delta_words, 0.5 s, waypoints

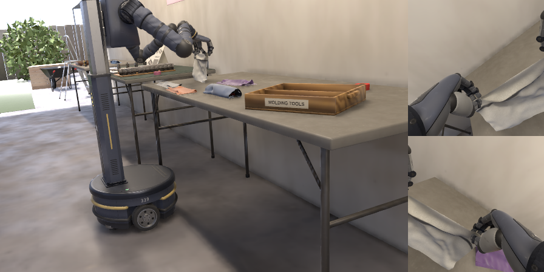R 8 114 2446, 16 98 13, 93 -19 32, 0, tips 16 44 121, 21 58 125, 4 57 124, -12 54 121, -28 56 110. L -61 114 2643, 22 98 0, -92 21 -32, 0, tips 17 -42 122, 21 -58 125, 4 -57 124, -13 -54 122, -28 -55 109. Base. Camera 1086, -2 25 97, 100 8 0

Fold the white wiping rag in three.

R left 6 up 28 tipright 2t501508497i499493497m500499500r500500500l500501500 L left 7 up 27 near 1 tipaway 1 tipright 2 close 1t500490496i499508497m500503499r500499500l500498500 B500500500
